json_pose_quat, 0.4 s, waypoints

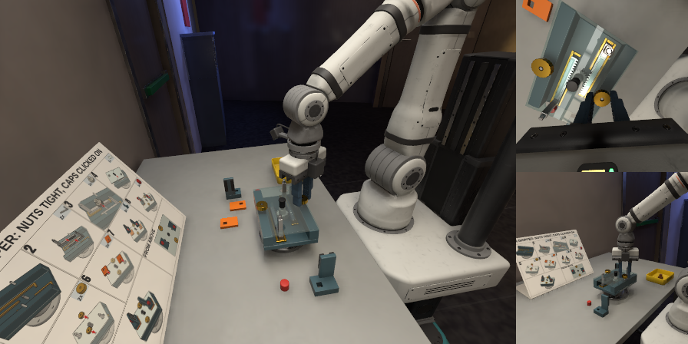R 329 49 114, 0 0 -100, -83 -56 0, 26. Base. Camera 481 508 474, -9 -86 -51, -99 14 -6
{"arm": {"position": [0.329, 0.049, 0.114], "rotation": [0.001, 0.884, -0.467, -0.002], "gripper": 0.026}, "base": [0.000, 0.000, 0.000]}

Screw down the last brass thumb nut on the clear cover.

{"arm": {"position": [0.330, 0.049, 0.114], "rotation": [0.000, 0.690, -0.724, -0.002], "gripper": 0.000}}
